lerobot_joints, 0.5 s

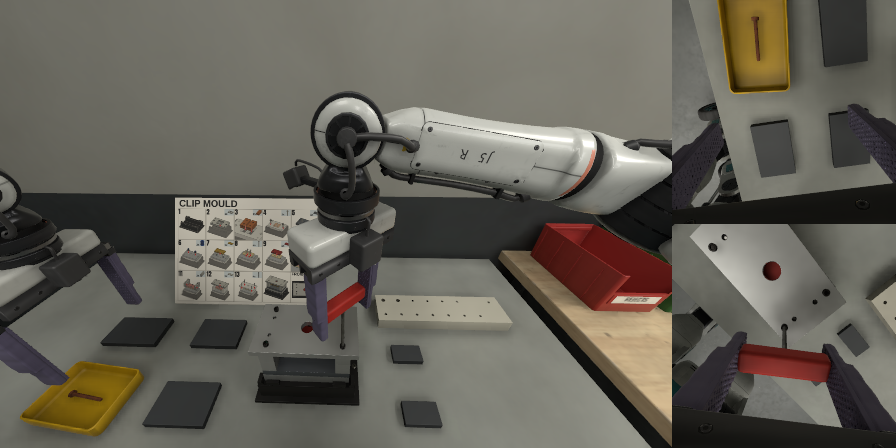R joints 106 16 -83 100 -73 99 -133, 382 -14 237, 0 0 -100, 62 -78 0, 75. L joints 102 77 -90 109 -83 100 -60, 395 397 177, 0 0 -100, 100 -4 0, 128. Torso joints 394. Base. Camera 160 -1 527, 86 -1 -51, -1 -100 0
{"right_j1.pos": 106.1, "right_j2.pos": 16.0, "right_j3.pos": -82.9, "right_j4.pos": 99.5, "right_j5.pos": -72.8, "right_j6.pos": 98.6, "right_j7.pos": -132.8, "right_grip.pos": 59, "left_j1.pos": 102.4, "left_j2.pos": 77.4, "left_j3.pos": -89.8, "left_j4.pos": 109.4, "left_j5.pos": -83.3, "left_j6.pos": 100.5, "left_j7.pos": -59.7, "left_grip.pos": 100, "t1.pos": 394.4, "forward.pos": 0.0, "left.pos": 0.0, "turn_left.pos": 0.0}

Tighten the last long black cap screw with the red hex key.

{"right_j1.pos": 106.1, "right_j2.pos": 16.1, "right_j3.pos": -83.7, "right_j4.pos": 99.7, "right_j5.pos": -73.0, "right_j6.pos": 97.8, "right_j7.pos": -125.0, "right_grip.pos": 51, "left_j1.pos": 102.4, "left_j2.pos": 77.3, "left_j3.pos": -89.8, "left_j4.pos": 109.3, "left_j5.pos": -83.3, "left_j6.pos": 100.5, "left_j7.pos": -59.7, "left_grip.pos": 100, "t1.pos": 394.3, "forward.pos": 0.0, "left.pos": -0.2, "turn_left.pos": 0.0}
